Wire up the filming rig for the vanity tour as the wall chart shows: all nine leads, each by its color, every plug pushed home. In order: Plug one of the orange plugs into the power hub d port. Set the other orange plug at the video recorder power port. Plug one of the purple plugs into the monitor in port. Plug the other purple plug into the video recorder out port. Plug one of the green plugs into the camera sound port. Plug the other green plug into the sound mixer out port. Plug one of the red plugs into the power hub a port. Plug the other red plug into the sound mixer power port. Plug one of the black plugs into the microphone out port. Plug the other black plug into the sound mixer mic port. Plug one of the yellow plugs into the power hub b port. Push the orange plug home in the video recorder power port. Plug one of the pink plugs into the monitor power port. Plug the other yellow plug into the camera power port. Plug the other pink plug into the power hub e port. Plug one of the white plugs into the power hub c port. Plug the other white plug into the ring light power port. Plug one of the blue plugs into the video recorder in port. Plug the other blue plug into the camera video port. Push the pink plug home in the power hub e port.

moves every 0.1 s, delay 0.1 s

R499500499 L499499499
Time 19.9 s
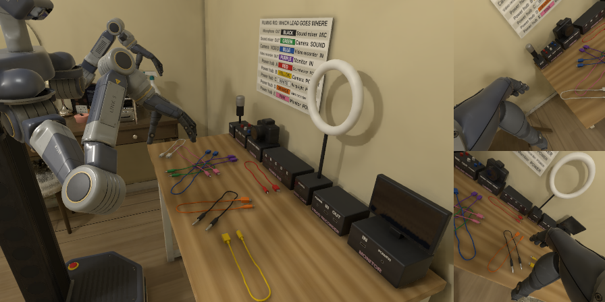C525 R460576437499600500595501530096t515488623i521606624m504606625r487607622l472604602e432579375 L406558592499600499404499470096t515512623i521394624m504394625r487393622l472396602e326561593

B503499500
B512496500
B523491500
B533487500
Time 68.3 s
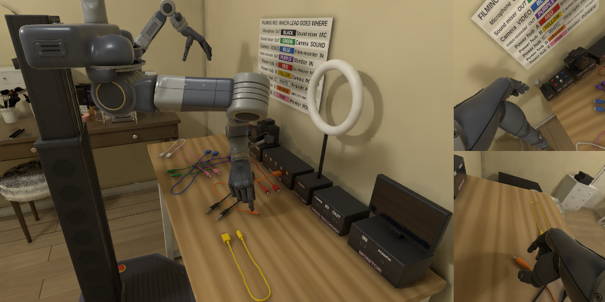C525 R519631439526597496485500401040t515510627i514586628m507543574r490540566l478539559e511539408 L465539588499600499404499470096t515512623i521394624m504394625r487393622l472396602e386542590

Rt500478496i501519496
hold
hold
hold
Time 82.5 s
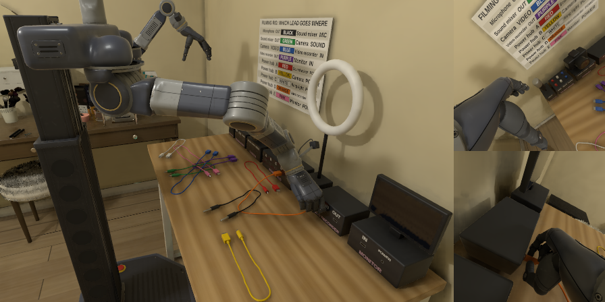C525 R567635433523597509538500407000t514535605i519556608m507545563r490543556l478542551e510543402 L465539588499600499404499470096t515512623i521394624m504394625r487393622l472396602e386542590

hold
hold
hold
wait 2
R505499503
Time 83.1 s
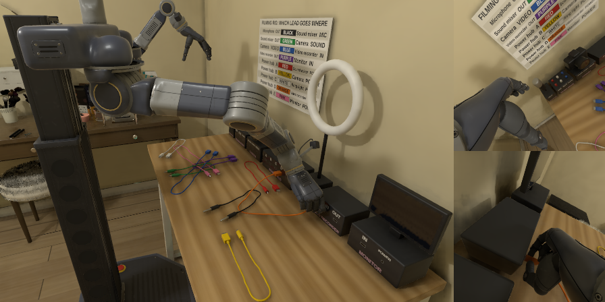C525 R567635433523597509538500408000t515535605i518556608m507545563r490543556l478542551e510543402 L465539588499600499404499470096t515512623i521394624m504394625r487393622l472396602e386542590

hold
R505498503
hold
hold
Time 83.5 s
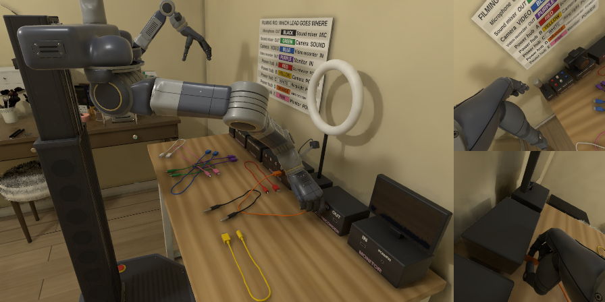C525 R567635433523597509538500407000t515535605i518556608m507545563r490543556l478542551e510543402 L465539588499600499404499470096t515512623i521394624m504394625r487393622l472396602e386542590

R505497502t507510496
hold
R506499501
hold
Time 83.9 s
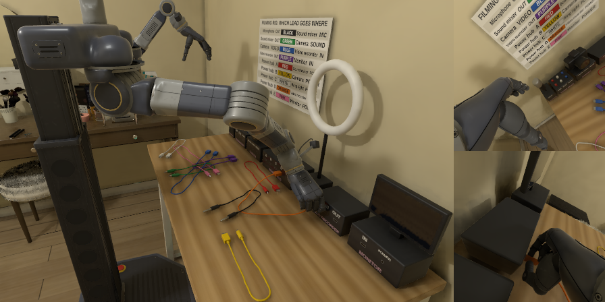C525 R567635433523597510538500408001t516535606i518556608m507545563r490543556l478542551e510543402 L465539588499600499404499470096t515512623i521394624m504394625r487393622l472396602e386542590

hold
R505499501
R505499502
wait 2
R505499502
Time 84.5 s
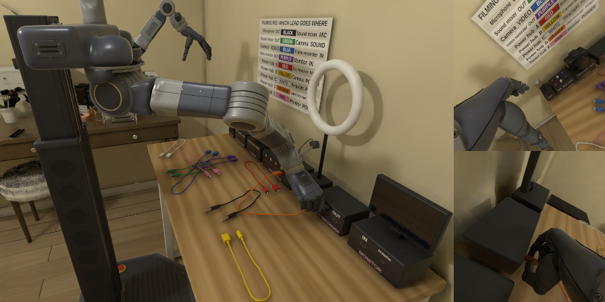C525 R567635433523597509538500408001t516535606i518556608m507545563r490543556l478542551e510543402 L465539588499600499404499470096t515512623i521394624m504394625r487393622l472396602e386542590

Rt506515492i503485490
Rt506518490i504483488
Rt506519490i504482487
Ri504482488
hold
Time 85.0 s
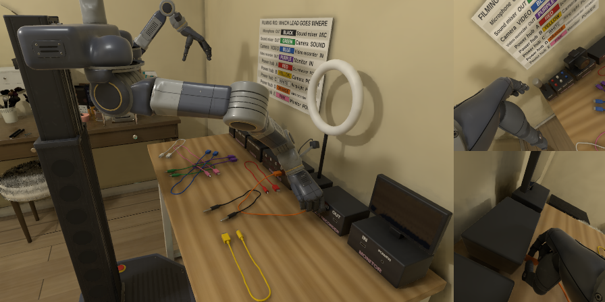C525 R567635433523597509538500408000t517535605i519556608m507545563r490543556l478542551e510543402 L465539588499600499404499470096t515512623i521394624m504394625r487393622l472396602e386542590

R506498502
R507498503
R507498503
R508498503t504518490
hold
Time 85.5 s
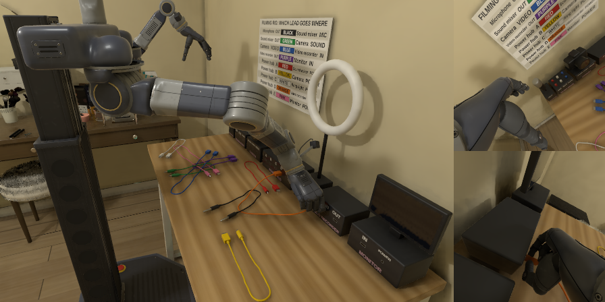C525 R568635434522597509538500408000t516535605i519556608m507545563r490543556l478542551e510543402 L465539588499600499404499470096t515512623i521394624m504394625r487393622l472396602e386542590

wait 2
R506499501
R504499501t505516491i504483489
R502499500t504516492i503484490
R501499500t504515493
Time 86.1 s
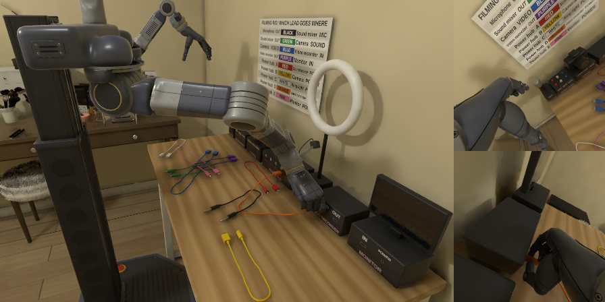C525 R568635434523597509538500408000t515535605i519556608m507545563r490543556l478542551e510543402 L465539588499600499404499470096t515512623i521394624m504394625r487393622l472396602e386542590

R500499500i503485491
R499499500t504514493
R499499500
hold
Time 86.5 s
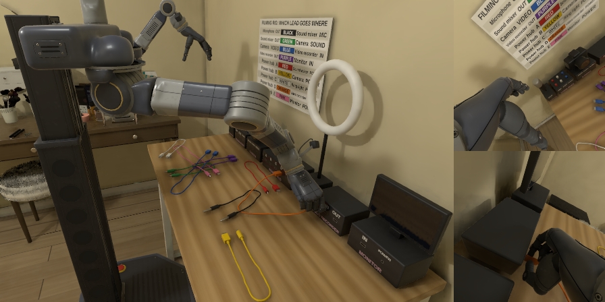C525 R567635433523597510538500408000t516535606i519556608m507545563r490543556l478542551e510542401 L465539588499600499405499470096t515512623i521394624m504394625r487393622l472396602e386542590

hold
R499499500
R498499499
hold
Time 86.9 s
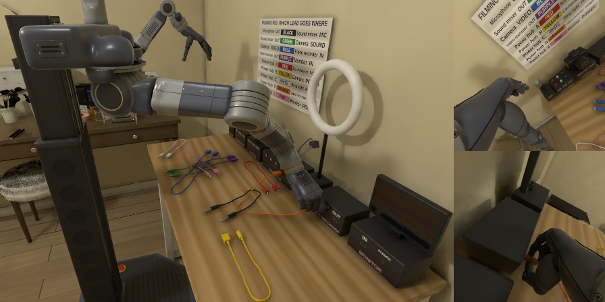C525 R567635433523597510538500408000t517535606i519556608m507545563r490543556l478542551e510542401 L465539588499600499404499470096t515512623i521394624m504394625r487393622l472396602e386542590

R497500498
hold
hold
R499499499t501511495i502489494
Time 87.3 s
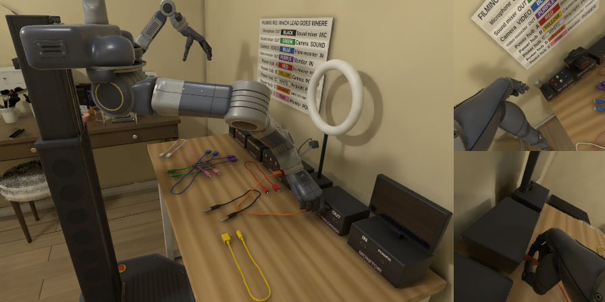C525 R567635433523597510538500408000t517535606i519556608m507545563r490543556l478542551e510542401 L465539588499600499404499470096t515512623i521394624m504394625r487393622l472396602e386542590

R500499499t500504498i500496498
Rt500499500i499500500
Rt500498500i499502499
R499500499t500496501i500503499
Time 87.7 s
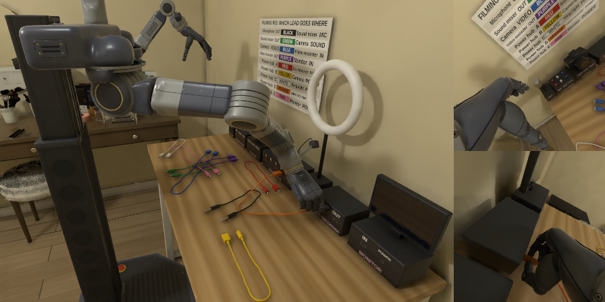C525 R567635433523597510538500408003t517533606i518558609m507545563r490543556l478542551e510542401 L465539588499600499404499470096t515512623i521394624m504394625r487393622l472396602e386542590

R497500498t500495501i500504499
R495500497t500492502i499508500m500499505r500498503l500498504
R493499496t500497500i499506500m500498507r500499503l500499503
R491499496m500499509r500498507l501498506
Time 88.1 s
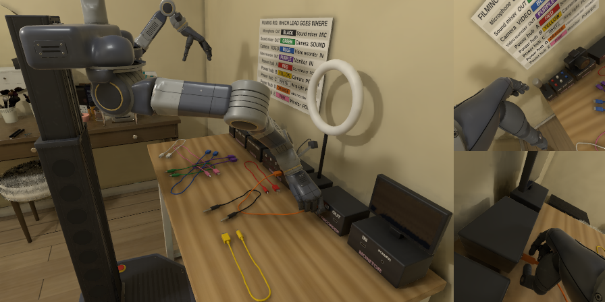C525 R565635433523597510538500408013t517526608i518565608m507543567r490542558l478540553e510542400 L465539588499600499404499470096t515512623i521394624m504394625r487393622l472396602e386542590

R491499497t501502499r500500504
R492500497m500501504r500500504l500500503
R494500497r500500502l500500502
Rr500500502
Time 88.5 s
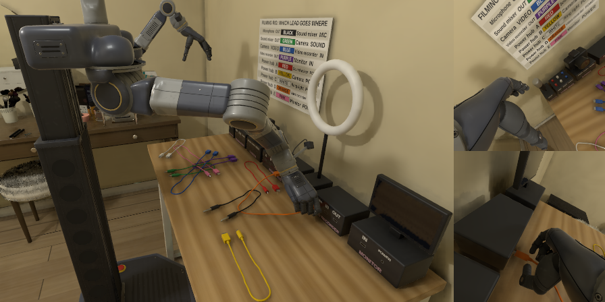C525 R562635432523597510538500408012t518528607i518566608m507544573r490541564l478540558e509541398 L465539588499600499404499470096t515512623i521394624m504394625r487393622l472396602e386542590

hold
Rr500499501l501500501
Rr500499501
Rt500504500i501496500r500499501
R499500500t500505500i501495500
R499501500i500495500
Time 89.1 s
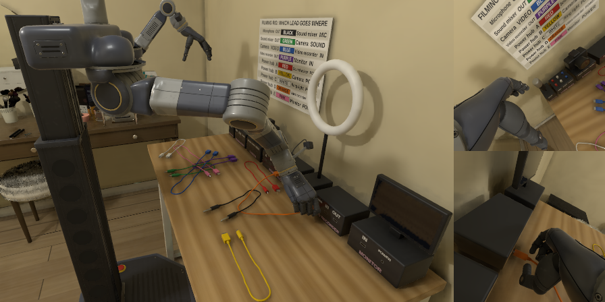C525 R562635432523597510538500408009t518530607i518564608m507544574r490540566l479539559e509541398 L465539588499600499404499470096t515512623i521394624m504394625r487393622l472396602e386542590

Ri500495500
Ri500495500
Rt500501500i501495500
Rt500503500i501495500
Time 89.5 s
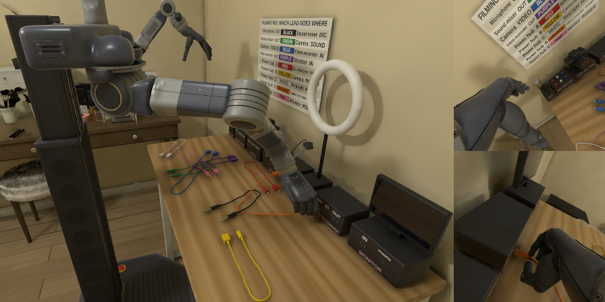C525 R562636432523597510538500408002t518533607i518558608m507544574r490540566l479539559e509541398 L465539588499600499404499470096t515512623i521394624m504394625r487393622l472396602e386542590

Rt500503500i501495500
Rt500504500i501495500
Rt500501498i500497498
Rt500508495i501492494m500500498r500500498l500500499
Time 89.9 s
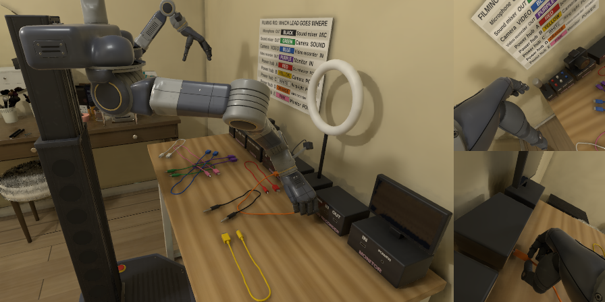C525 R562635432523597510538500408000t518535607i519554609m507544574r490540566l479539559e509541398 L465539588499600499404499470096t515512623i521394624m504394625r487393622l472396602e386542590

Rt501514491i502487490m500500497r500500497l500500497
Rt502516491i503485490m500500497
Ri503486491m500500497r500500497l501500497
R501499500m500500497r500500497l501501498
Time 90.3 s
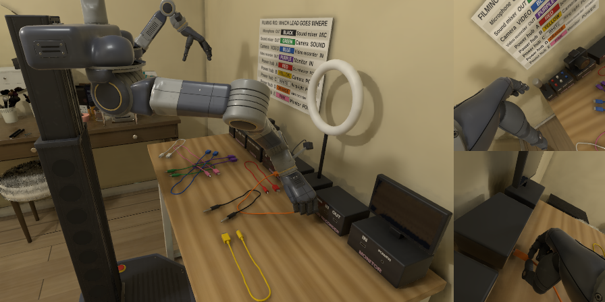C525 R562636432523597510538500408000t518537605i520552607m507544571r490540563l479539556e509541398 L465539588499600499404499470096t515512623i521394624m504394625r487393622l472396602e386542590

R502499501t502516491i503485490m500500497l500501498
R503500501t502515492i503486491m500500497r500500497l500500498
R504500501t502516491i503485490m500500497l500500498
R504499502m500500497r500501497l500501498
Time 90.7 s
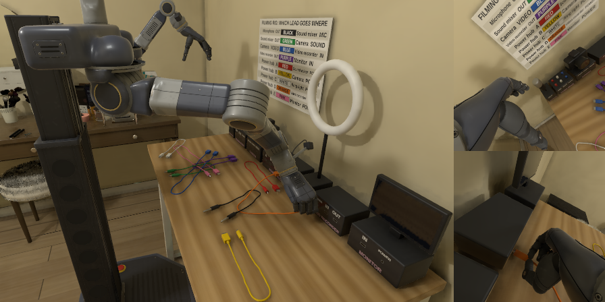C525 R562636431523597509538500408000t517537606i519552607m507544567r490540560l479540554e509541399 L465539588499600499404499470096t515512623i521394624m504394625r487393622l472396602e386542590

R505499503t503516490i504484489m500500497l500501498
R507499503m500501498
Rm500501498r500501499l500501499
R507498503
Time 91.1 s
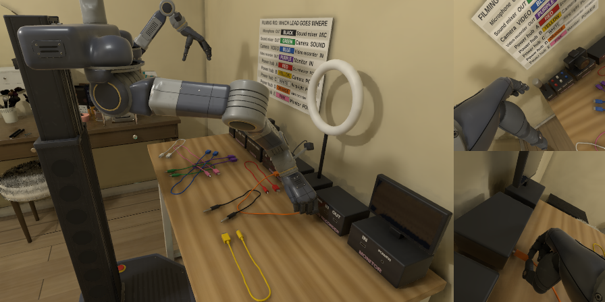C525 R562636431522597509538500407000t517538606i519552608m507545563r490541557l479541552e509542399 L465539588499600499404499470096t515512623i521394624m504394625r487393622l472396602e386542590

L501500500
Rr499501499
hold
R507497503
R508497503
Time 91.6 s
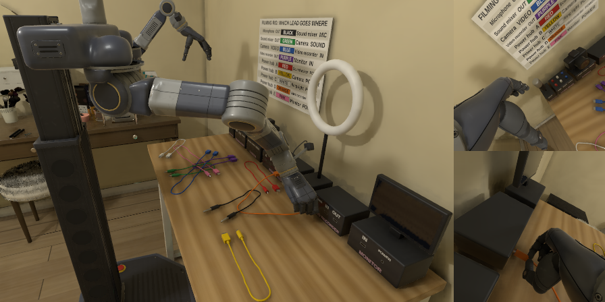C525 R562636431522597509538500407000t517538606i519552608m507545563r490542556l478542551e509542399 L465539588499600499404499470096t515512623i521394624m504394625r487393622l472396602e386542590

R509497504
R510497505
R511497505
hold
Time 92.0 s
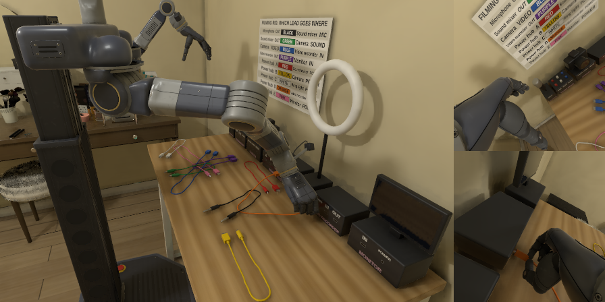C525 R562636431522597509538500407000t517538606i519552608m507545563r490542556l478542551e509542400 L465539588499600499404499470096t515512623i521394624m504394625r487393622l472396602e386542590

R512496506
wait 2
R510496504
R508496503
R506496502
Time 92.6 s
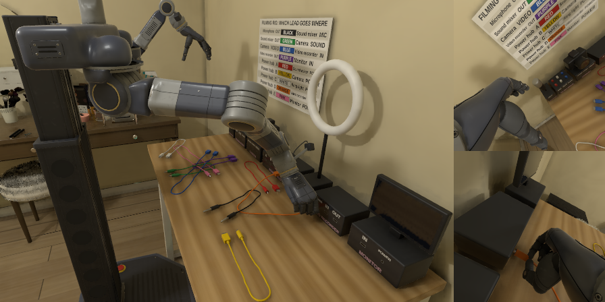C525 R562636431522597509538500407000t517538606i519552608m507545563r490542556l478542551e509542399 L465539588499600499404499470096t515512623i521394624m504394625r487393622l472396602e386542590

R505497502501500500500
R505497501505500501500
R505498501510500503500
R505498502513499504500
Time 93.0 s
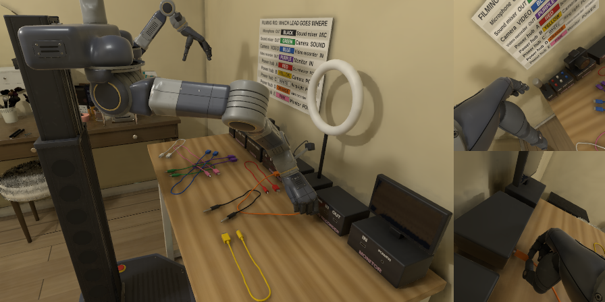C525 R562636432520597514538506407000t517538606i519552608m507545563r490542556l478542551e508542395 L465539588499600499405499470096t515512623i521394624m504394625r487393622l472396602e386542590

R504498502514499505500
R504498502513500505500
R504498503512500504500
R504498503508499502500
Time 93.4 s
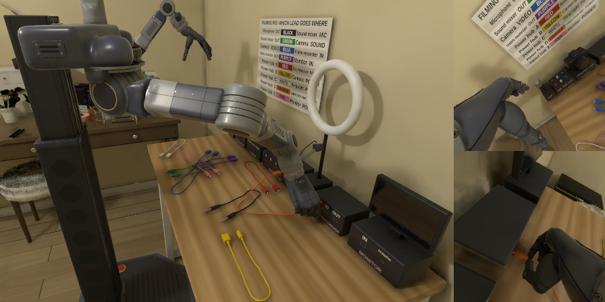C525 R562636432513594532536526410000t517538606i519552607m507545563r490542556l478542551e505542387 L465539588499600499404499470096t515512623i521394624m504394625r487393622l472396602e386542590

hold
hold
R504499503496500498500
R504499503490500496500
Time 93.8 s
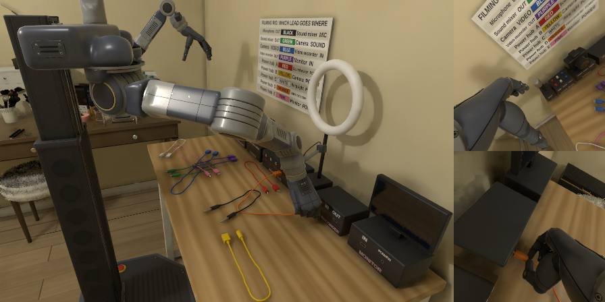C525 R562636432512593536536530412000t517538606i519552607m507545563r490542556l478542551e505542387 L465539588499600499404499470096t515512623i521394624m504394625r487393622l472396602e386542590

R504499502488500494500
R504499502487500494500
R504498502487499494500
R504498502487499494500
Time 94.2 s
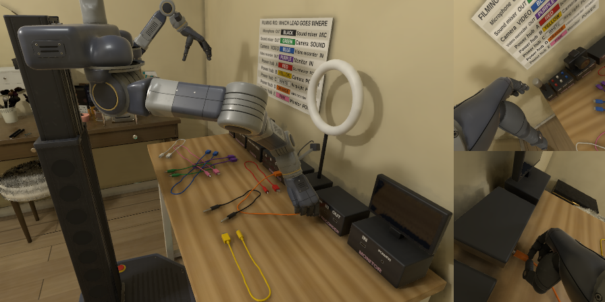C525 R562636432519596518538510408000t517538606i519552608m507545563r490542556l478542551e509541396 L465539588499600499404499470096t515512623i521394624m504394625r487393622l472396602e386542590

R504498501487500494500e505506522
R504498501487500495500e503512519
R504498501487500495500e502515518
R504498501488500494500
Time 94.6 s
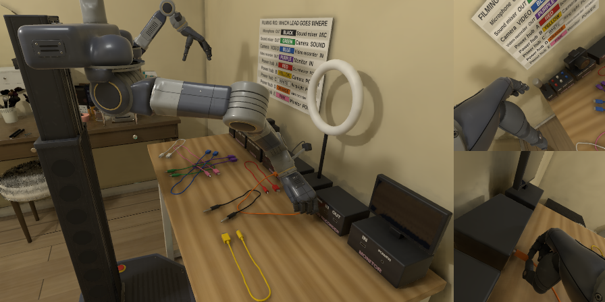C525 R563636431526597500538489408000t517538606i519552608m507545563r490542556l478542551e510545403 L465539588499600499404499470096t515512623i521394624m504394625r487393622l472396602e386542590

R504498501492500496500
R505498500497500498500
hold
hold
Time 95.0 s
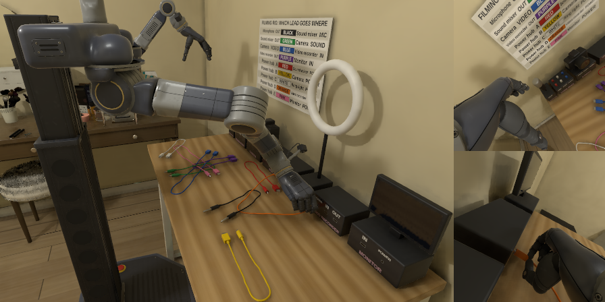C525 R563636431530595491537480410000t517538606i519552608m507545563r490542556l478542551e510547407 L465539588499600499404499470096t515512623i521394624m504394625r487393622l472396602e386542590

R502498500r500501500
R500498499t502511494i502491493m500500502r500500502l500499501
R500499499t501500499i500504498m499499507r500499503l501498505
R500498499t500491501i498513500m499500507r500498507
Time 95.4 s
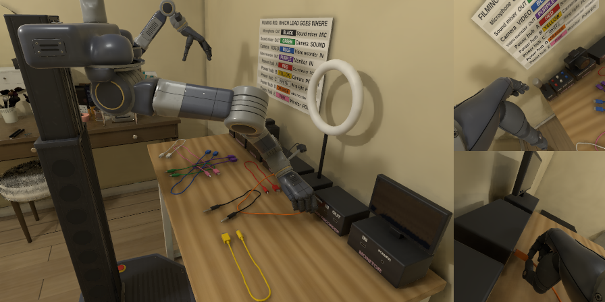C525 R562636431530595491538479410000t517538606i519552608m507545564r490542557l478541552e510546406 L465539588499600499404499470096t515512623i521394624m504394625r487393622l472396602e386542590

R498491498t500489502i498515500m500499508r500499505l501498506
R495484496t500488503i498512501m500498504l500499504
R489478495502500499500t500495500i499504500m500499504r500500502l500500503
R486475495504500498500t500499499r500500502
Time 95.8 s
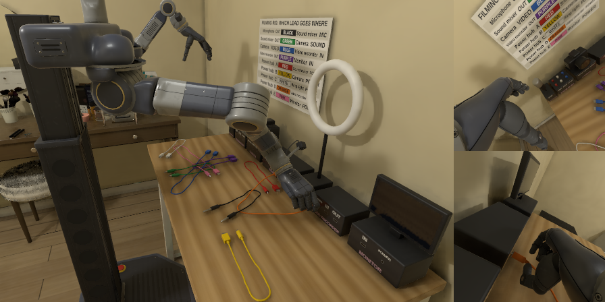C525 R561631430531595491537480410014t517526608i517568608m506543572r490541563l479539558e510541403 L465539588499600499405499470096t515512623i521394624m504394625r487393622l472396602e386542590

R483475496507500496500t500501499i500499500r500500502l500500501
R480477500509499495500r500500502
R477478504510499494500
R475479508510500494500t500501500r500499501e493491481
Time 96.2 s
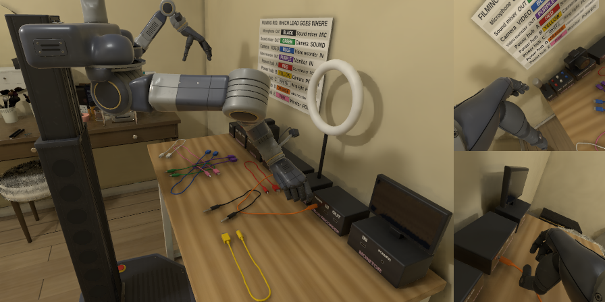C525 R553620430537593502537487408013t517527607i517567608m506543574r490541566l479539560e508533393 L465539588499600499404499470096t515512623i521394624m504394625r487393622l472396602e386542590

R472482511510500495500
R470484514509499495500
R475488513507499495500
R482495509506500497500
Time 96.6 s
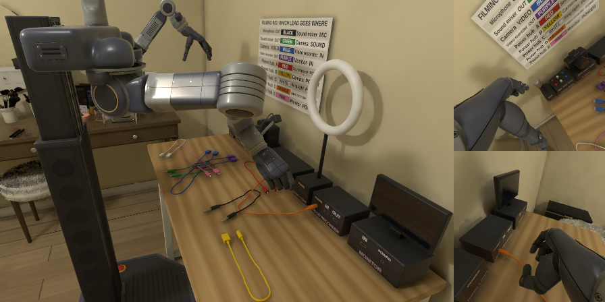C525 R542612437545588516538497407013t517527607i517567608m506543574r490540566l479539560e506531389 L465539588499600499404499470096t515512623i521394624m504394625r487393622l472396602e386542590

R491499504
R497500500
hold
hold
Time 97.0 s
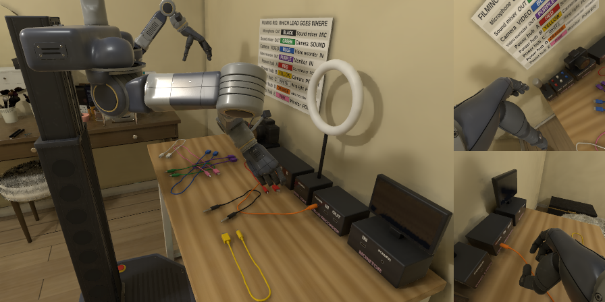C525 R538612439546587519537500407013t517527607i517567608m506543574r490540566l479539560e506532389 L465539588499600499404499470096t515512623i521394624m504394625r487393622l472396602e386542590

hold
Rt500497504i499503506
Rt501487513i498515515
Rt500473517i498530516
Rt499467512i499533509
Rt499475504
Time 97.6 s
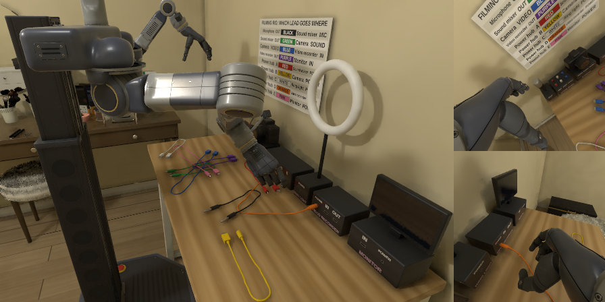C525 R538612439546587519537500407044t518508623i515591625m506543574r490540566l479539560e506531389 L465539588499600499404499470096t515512623i521394624m504394625r487393622l472396602e386542590

Rt498487499i501509499
Rt498495499
hold
hold
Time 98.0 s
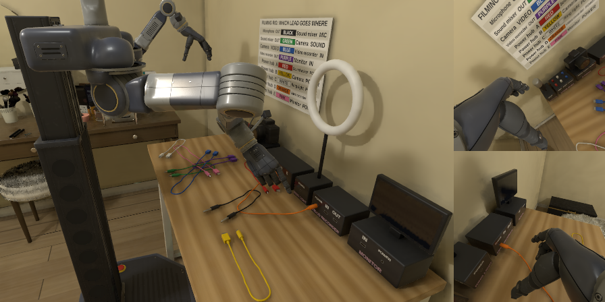C525 R538612439546587519537500407070t515489623i516606624m506543574r490540566l479539560e506531389 L465539588499600499404499470096t515512623i521394624m504394625r487393622l472396602e386542590

R495500510t500508501i500496501
R490500522t500516501i499489501
R487499533500499500500t500515501i499487501
R484499540t500512500i500486500
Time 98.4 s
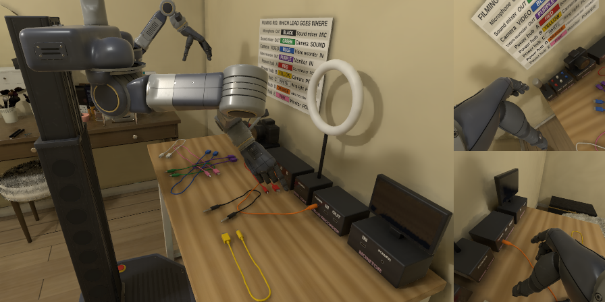C525 R536612445546587519537500407055t515500624i515597625m506543574r490540566l479539560e509534397 L465539588499600499404499470096t515512623i521394624m504394625r487393622l472396602e386542590

R482501542t500513500i500487500
R482502542500499500500t500514500i500487500
R484501542t500507500i500488500
R485501542t500503500i500495500e500502547
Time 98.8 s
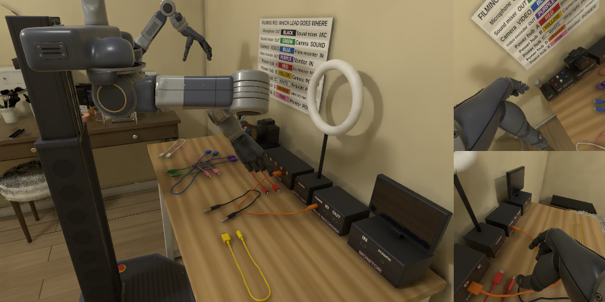C525 R528612464546587519539500408031t515515624i515581625m506543574r490540566l479539560e512539416 L465539588499600499404499470096t515512623i521394624m504394625r487393622l472396602e386542590

R484502542500499500500t500502500i500495500
R484502541e494502544
R484503540501499500500t500499500i500499500e490496545
R485503539t501507499i501492499m500500499r500500499l500500499
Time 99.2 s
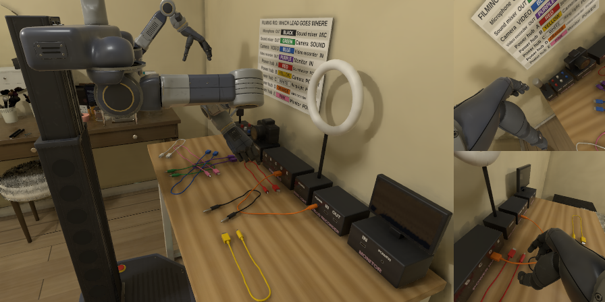C525 R522614484546587519540500408026t515518624i515575625m506543574r490540566l479539560e509539437 L465540588499600499404499470096t515512623i521394624m504394625r487393622l472396602e386542590

R485505538500498500500t500502500i500499500m500501500r500501500l501500500
R484508537t500507499i500494499m500500499r500500499l500500499
R485512537501499500500t499498501i499504501m500500501r500500501l500500501
R485516538501499500500t500498500
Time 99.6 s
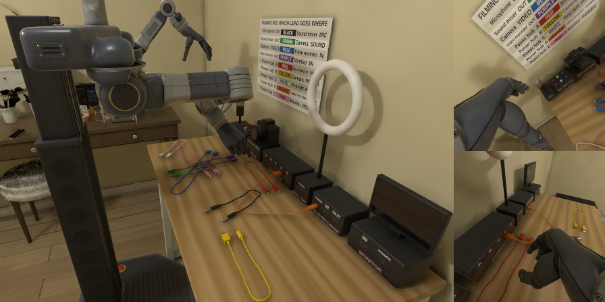C525 R515617501545587520541500409020t515522624i515571625m506543573r490540566l479539559e502543454 L465539588499600499404499470096t515512623i521394624m504394625r487393622l472396602e386542590

R485519537
R486522536t500499500i500501500
R487522534501498500500
R488519530
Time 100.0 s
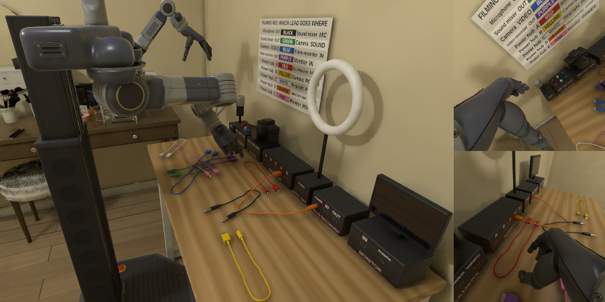C525 R509626518545587521542500409024t515519624i515575626m506543574r490540567l479539560e490551469 L465539588499600499404499470096t515512623i521394624m504394625r487393622l472396602e386542590

R490515523
R493511517
R496506508
hold
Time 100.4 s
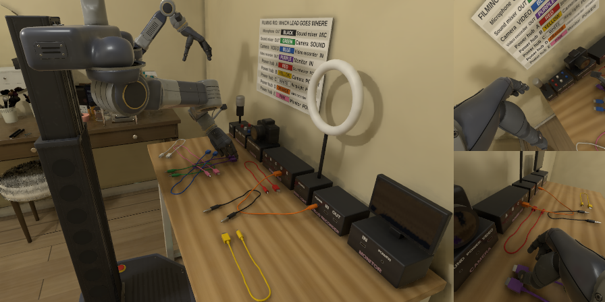C525 R506632528545587521543500410024t515519624i515574625m506543574r490540567l479539560e481556475 L465539588499600499404499470096t515512623i521394624m504394625r487393622l472396602e386542590

R500499499
hold
hold
R501502497500497499500
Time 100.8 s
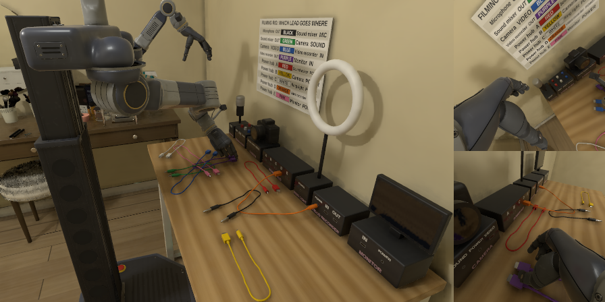C525 R506632528545587522543501410024t515519624i515574625m506543574r490540567l479539560e481556475 L465539588499600499404499470096t515512623i521394624m504394625r487393622l472396602e386542590

R502505495500495499500
R502507495500497500500
R501508497
R500506498
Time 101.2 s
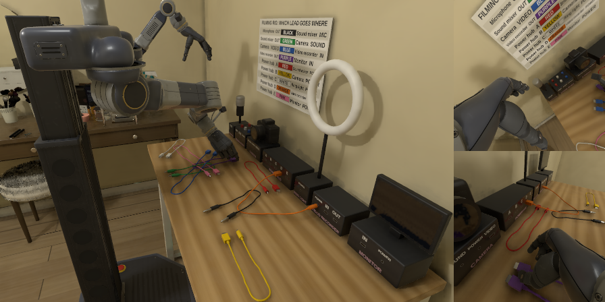C525 R507635527544587524547500412024t515519624i515574625m506543574r490540567l479539560e482557474 L465539588499600499404499470096t515512623i521394624m504394625r487393622l472396602e386542590

R499504499
R498502501
R497501503
R496500504
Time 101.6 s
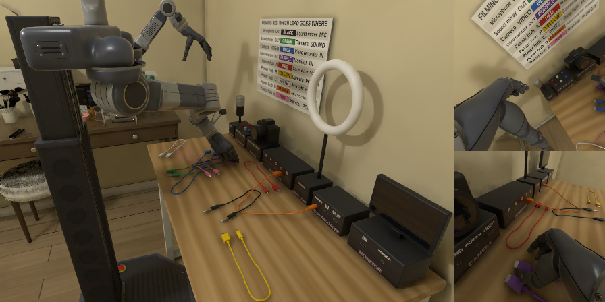C525 R507637528544587524547500412024t515519624i515574625m506543574r490540567l479539560e481558475 L465539588499600499404499470096t515512623i521394624m504394625r487393622l472396602e386542590

R496499505
R496499505
R496500504
R498501501
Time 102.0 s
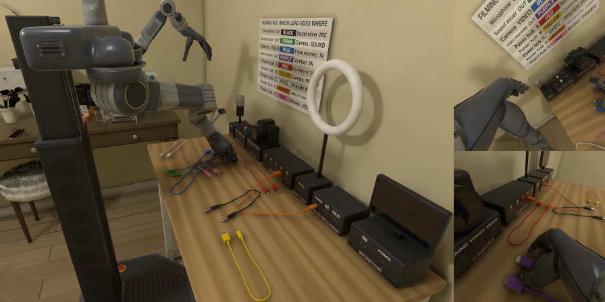C525 R505637531544587524547500412024t515519624i515574625m506543574r490540567l479539560e478559477 L465539588499600499404499470096t515512623i521394624m504394625r487393622l472396602e386542590

R501502497
R502503495
R502503495
hold
